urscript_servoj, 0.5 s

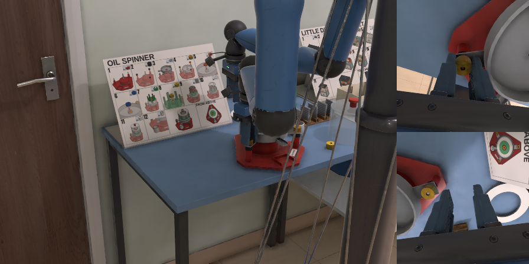R joints -10 4 102 0 -107 125, 454 -150 132, 0 0 -100, 90 -43 0, 31. L joints -46 -13 112 0 -98 -143, 273 17 86, 1 0 -100, -15 -99 0, 22. Torso joints 796. Base. Camera -515 1176 749, 59 -69 -42, -76 -65 -1
servoj([-0.1735, 0.0777, 1.7808, 0.0025, -1.8602, 2.1888]) # right
rq_move(170) # right
servoj([-0.8066, -0.2243, 1.9466, -0.0066, -1.7146, -2.4897]) # left
rq_move(195) # left
set_torso([0.796])
set_base([0.000, 0.000, 0.0000])

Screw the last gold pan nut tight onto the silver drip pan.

servoj([-0.1731, 0.0785, 1.7794, 0.0026, -1.8599, 2.1885]) # right
servoj([-0.8047, -0.2268, 1.9473, -0.0028, -1.7115, -2.8895]) # left
rq_move(154) # left
set_base([0.000, 0.000, -0.0001])
